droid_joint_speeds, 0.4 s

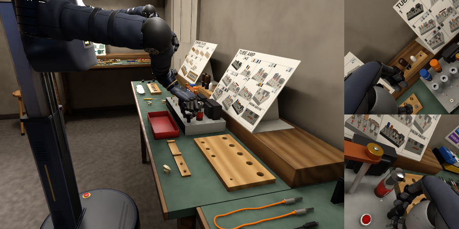R joints 83 13 -118 99 40 -86 128, 525 -54 91, 10 -4 -99, 89 -44 11, 17, tips 15 28 125, 24 60 126, 6 61 126, -9 40 66, -21 39 60. L joints 118 84 -111 129 69 -68 50, 459 329 317, 0 0 -100, -100 0 0, 31, tips 15 -24 124, 24 -69 125, 6 -70 125, -10 -40 66, -21 -39 59. Torso joints 790. Base. Camera 402 -915 450, 5 92 -38, 100 -6 0

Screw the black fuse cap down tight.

[-0.31, -0.44, 0.48, -1.01, 0.73, -0.84, 0.90, 1.00, 0.004, 0.035, -0.011, -0.003, -0.012, -0.005, -0.002, -0.014, -0.008, -0.001, 0.000, -0.011, 0.001, 0.001, -0.012, 0.00, -0.01, 0.00, 0.01, 0.00, -0.01, 0.01, 0.68, 0.000, 0.000, 0.000, 0.000, 0.000, 0.000, 0.000, 0.000, 0.000, 0.000, 0.000, 0.000, 0.000, 0.000, 0.000, -0.002, 0.000, 0.000, 0.000]
